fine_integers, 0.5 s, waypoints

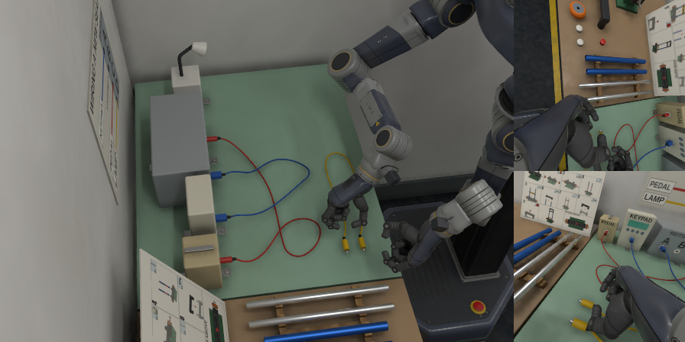R 411 203 46, 2 44 -90, 100 -3 0, 14, tips 18 26 106, 17 68 107, 6 43 74, -10 40 66, -21 39 60. L 363 310 136, 72 -55 -42, -5 -64 76, 15, tips 17 -26 106, 17 -68 108, 7 -44 74, -10 -40 66, -21 -39 59. Base. Camera 712 1026 1306, -7 -63 -77, -99 14 -2
41056,20350,4560,-20075,-19400,-4630,1431,1765,2603,10603,1737,6756,10730,579,4312,7371,-969,4023,6639,-2070,3903,5978,36329,31002,13557,21000,3632,9265,1486,1711,-2594,10635,1711,-6801,10770,653,-4360,7409,-962,-4042,6568,-2144,-3915,5939,0,0,0

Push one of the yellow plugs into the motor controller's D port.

41142,21373,3016,-20071,-19402,-4626,962,1769,2799,10553,1784,6560,10682,575,4318,7339,-969,4023,6539,-2044,3904,5977,36351,31031,13583,21005,3630,9265,1491,1707,-2599,10634,1708,-6792,10773,652,-4362,7420,-963,-3983,6495,-2089,-3952,5958,1,-7,1
